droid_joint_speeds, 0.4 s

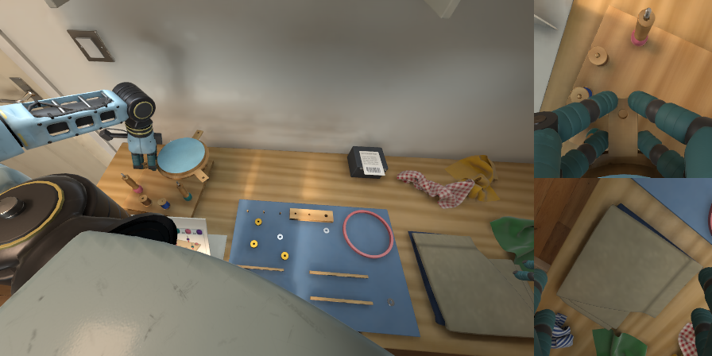R joints 90 94 -91 113 90 -88 -41, 377 -439 282, 0 0 -100, 50 87 0, 112, tips 19 -66 131, 19 66 131, -19 66 131, -19 -66 131. L joints 87 104 -106 111 72 -87 -127, 269 549 198, -22 22 -95, 73 68 -1, 7, tips 19 11 130, 19 -12 129, -19 -18 131, -19 18 131. Torso joints 803. Base. Head 29 57. Camera 113 34 710, 47 26 -84, 48 -88 0

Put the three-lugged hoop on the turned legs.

[0.00, 0.00, 0.00, 0.00, 0.00, 0.00, 0.00, 0.00, 0.000, 0.000, 0.000, 0.000, 0.000, 0.000, 0.000, 0.000, 0.000, 0.000, 0.000, 0.000, -0.09, 0.12, -0.01, -0.32, 0.02, 0.19, -0.27, 1.00, 0.000, -0.002, -0.001, 0.000, 0.004, -0.002, 0.000, 0.005, -0.001, 0.000, -0.003, 0.000, 0.000, 0.000, 0.000, 0.000, 0.00, 0.00]
